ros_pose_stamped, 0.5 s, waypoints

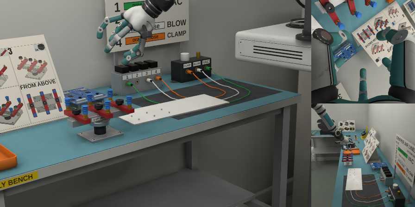R 510 352 1132, 56 44 -71, 77 5 64, 96, tips 0 -56 147, 52 -17 146, 33 45 147, -32 45 147, -53 -17 147. Camera -722 1301 1399, 71 -64 -28, -67 -74 -3
pose: {position: {x: 0.5101, y: 0.3524, z: 1.1318}, orientation: {x: 0.580, y: 0.719, z: 0.373, w: 0.086}}
gripper: {position: 0.0956}
thumb: {thumb_x: 0.0000, thumb_y: -0.0562, thumb_z: 0.1467}
index: {index_x: 0.0525, index_y: -0.0168, index_z: 0.1465}
middle: {middle_x: 0.0330, middle_y: 0.0452, middle_z: 0.1467}
ring: {ring_x: -0.0325, ring_y: 0.0446, ring_z: 0.1468}
little: {little_x: -0.0527, little_y: -0.0171, little_z: 0.1467}

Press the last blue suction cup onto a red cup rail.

pose: {position: {x: 0.4969, y: 0.3406, z: 1.1598}, orientation: {x: 0.560, y: 0.693, z: 0.442, w: 0.101}}
gripper: {position: 0.1372}
thumb: {thumb_x: 0.0000, thumb_y: -0.0778, thumb_z: 0.1468}
index: {index_x: 0.0735, index_y: -0.0235, index_z: 0.1467}
middle: {middle_x: 0.0454, middle_y: 0.0626, middle_z: 0.1469}
ring: {ring_x: -0.0459, ring_y: 0.0625, ring_z: 0.1470}
little: {little_x: -0.0741, little_y: -0.0237, little_z: 0.1469}
